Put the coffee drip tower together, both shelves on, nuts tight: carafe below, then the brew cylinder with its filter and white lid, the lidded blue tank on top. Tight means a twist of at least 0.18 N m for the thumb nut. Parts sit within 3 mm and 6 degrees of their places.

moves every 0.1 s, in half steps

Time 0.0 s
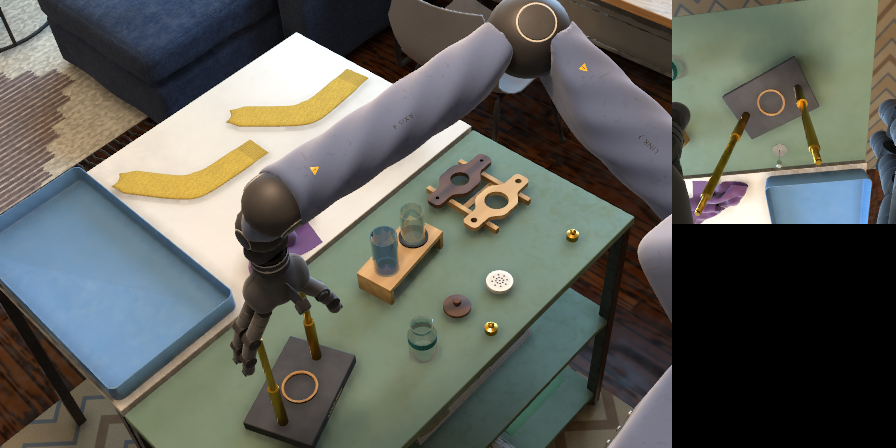C547 R443809475500600500417500444152t500408677i515590678m485590678e541701517

R497504501t500501500i500499500m500499500
R506502507t500509500i500491500m500491500e514480497
R517502516500502500500t500512500i500488500m500488500e529462497
R535500525t500511499i500489499m500489499e544458509
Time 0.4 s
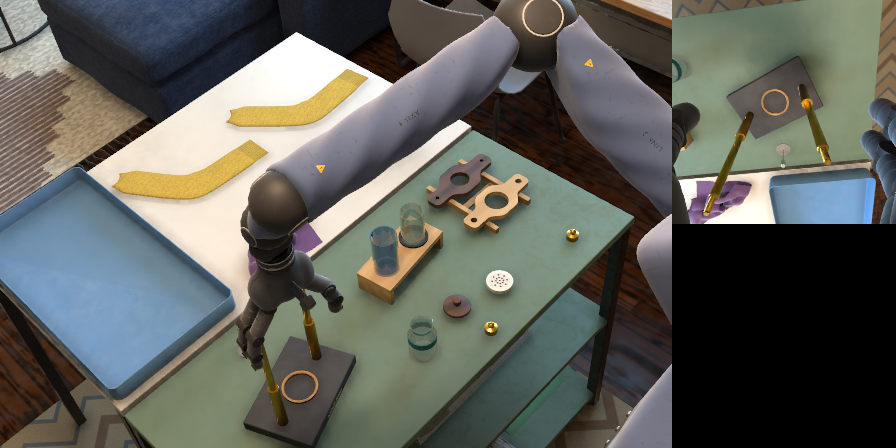C547 R446809477500600501417500444139t500418677i515580679m485580679e544698517

R552498532500504500500t500508499i500490499m500490499e557470529
R565500541498506499500t500507500i500489500m500489500e566480544
R575506549498506499500t500506500i500488500m500488500
R573516555500508500500t500506500i500488500m500488500
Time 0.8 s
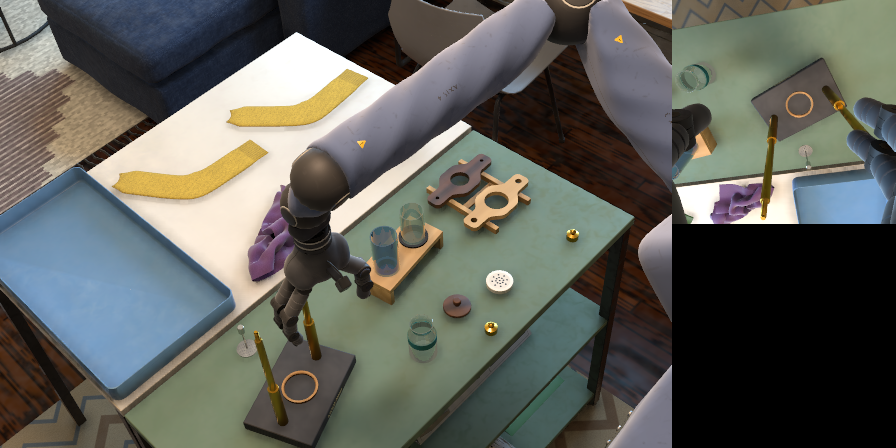C547 R461809486499600500415499448117t500427677i515566678m485566678e557695526

R566526555501508498500t500507500i500488500m500488500
R560536554499510497500t500508500i500488500m500488500e560504543
R556544553499512497500t500508500i500495500m500495500e558508543
R556548555501512498500t500509500i500495500m500495500e558516543
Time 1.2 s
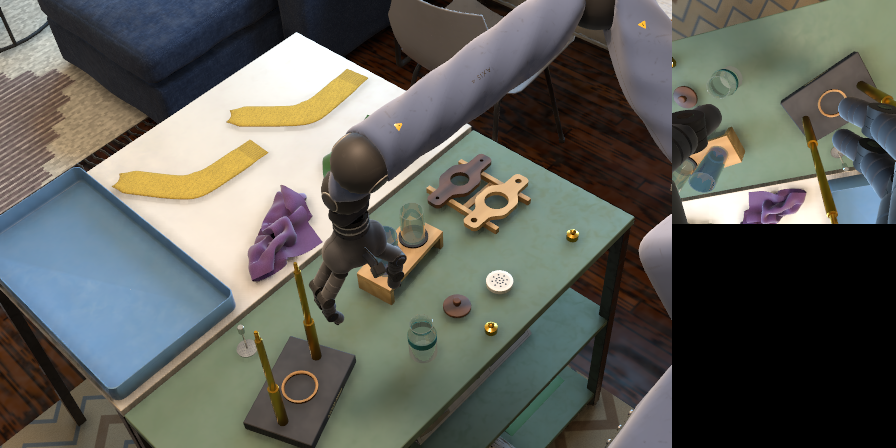C547 R475816497500600500411500455096t500436677i515555678m485555678e569698537

R555550556501510498500t500509500e558520543
R553552556500510500500t500498500i500499500m500499500e557518540
R551554555500512500500t500505500i500492500m500492500e557520540
R548560552501512498500t500502500i500499500m500499500e552526538
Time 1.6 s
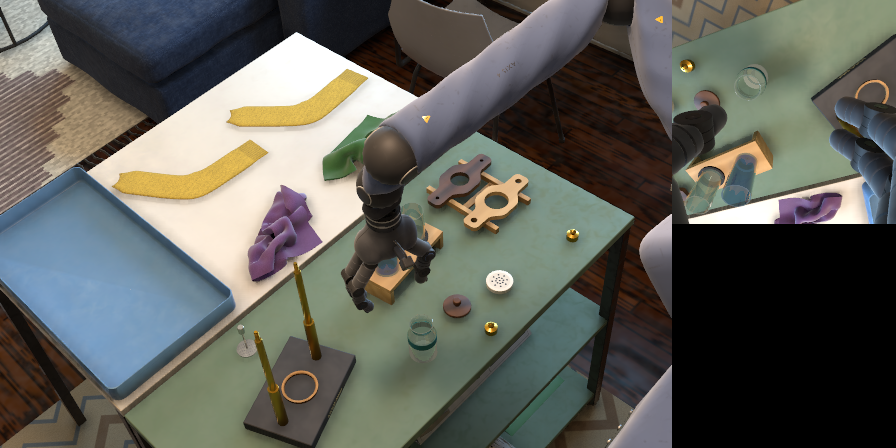C547 R488827509499600500407499463086t500441677i515550678m485550678e581705547

R543566548501510498500t500505500e545528533
R535576538500508500500t500504500i500499500m500499500e533534530
R527584530500506500500t500503500i500502500m500502500e523540529
R518582520e514554529
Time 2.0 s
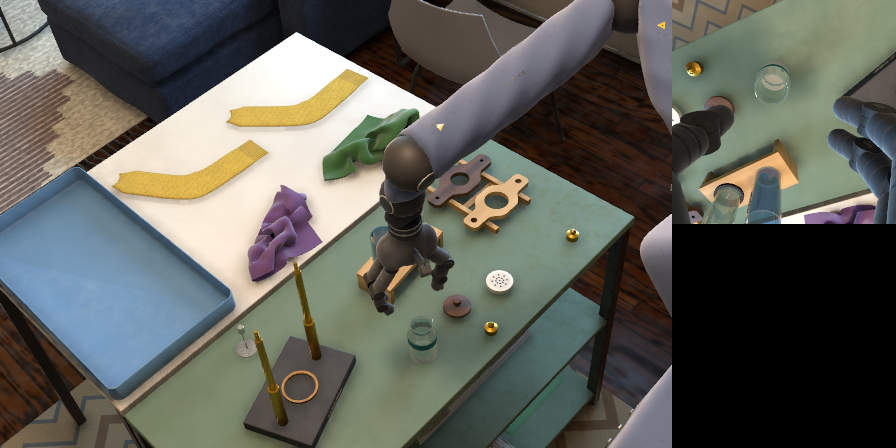C547 R496844517500600500405500468082t500446677i515551678m485551678e586714554

R510572513500502500500e509554525
R506558507
R503544503
R501528503
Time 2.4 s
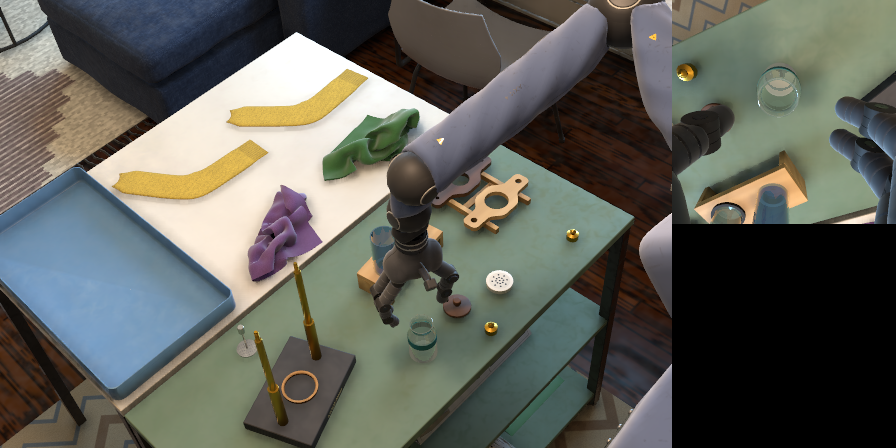C547 R497855519500600500405500468084t500446677i515552678m485552678e586725558

hold
hold
hold
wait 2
R493506501
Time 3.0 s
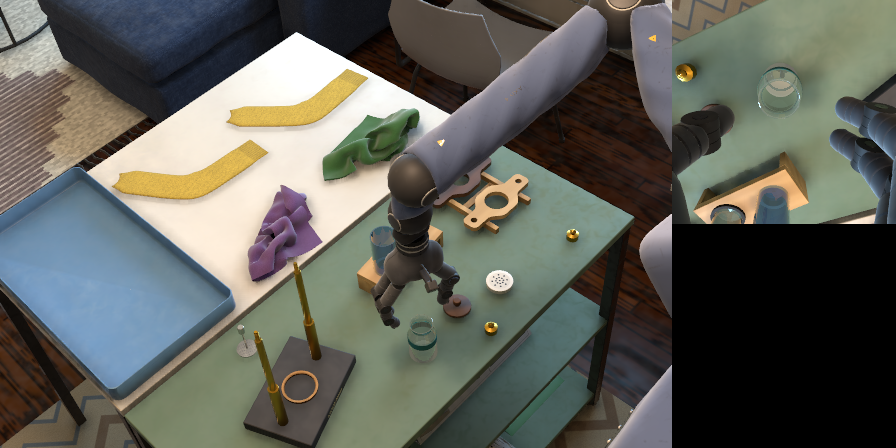C547 R497855519500600500405500468084t500446677i515552678m485552678e587725559

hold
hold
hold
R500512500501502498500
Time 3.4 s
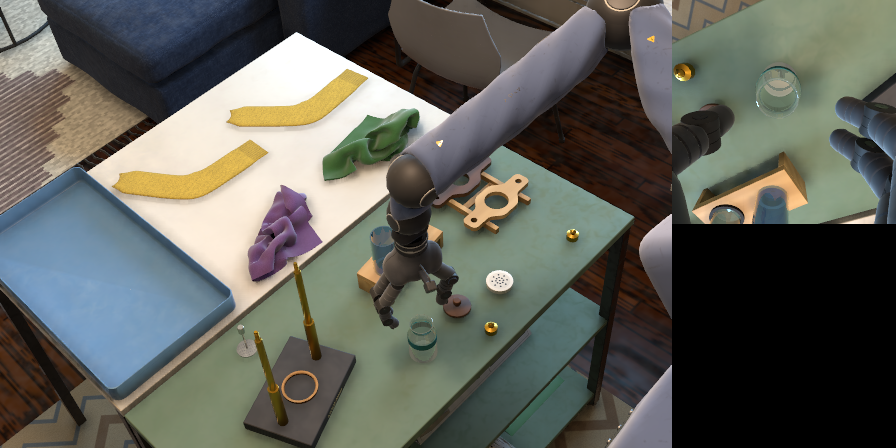C547 R497855519500600500405500468084t500446677i515552678m485552678e586726559

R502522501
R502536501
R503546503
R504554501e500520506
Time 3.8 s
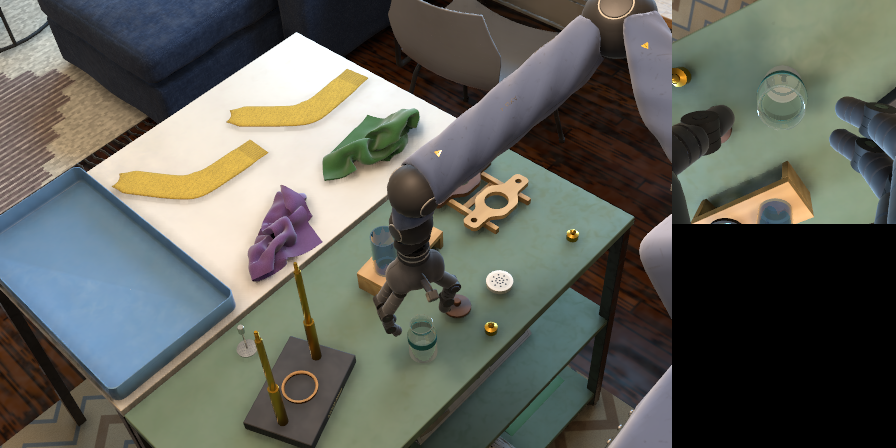C547 R498863519500600500405500469084t500446677i515552678m485552678e585730560

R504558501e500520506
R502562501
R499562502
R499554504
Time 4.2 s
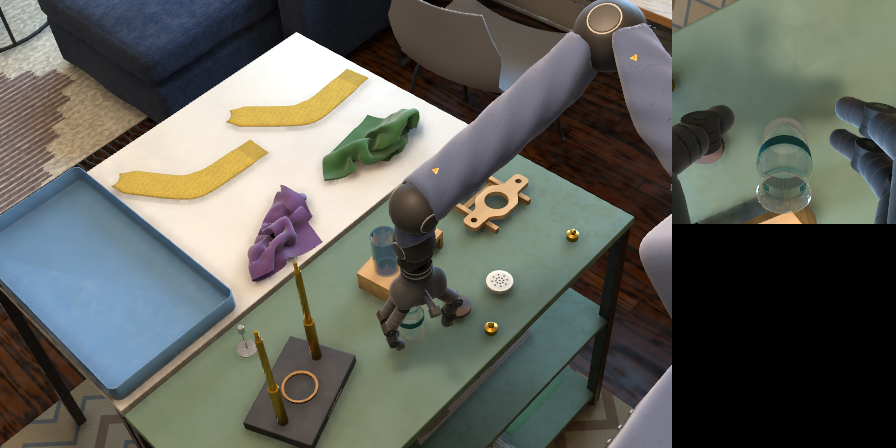C547 R499876519501600500405501469084t500446677i515552678m485552678e582738561

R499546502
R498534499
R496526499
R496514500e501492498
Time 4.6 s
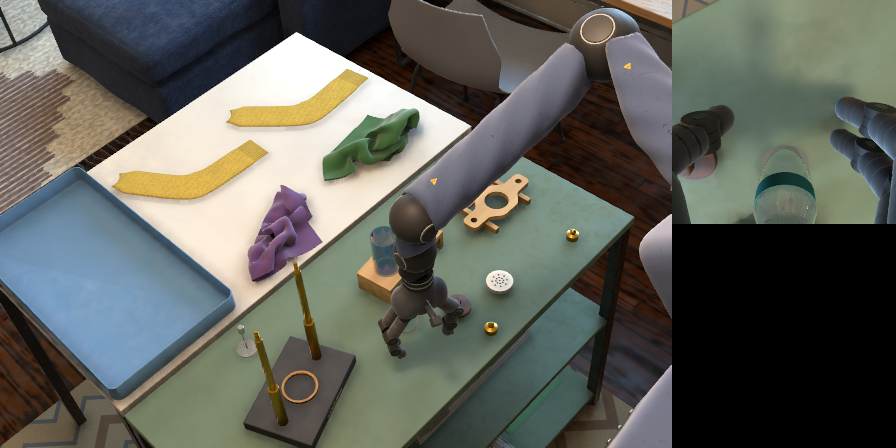C547 R499882519500600500405500469084t500446677i515552678m485552678e581744562

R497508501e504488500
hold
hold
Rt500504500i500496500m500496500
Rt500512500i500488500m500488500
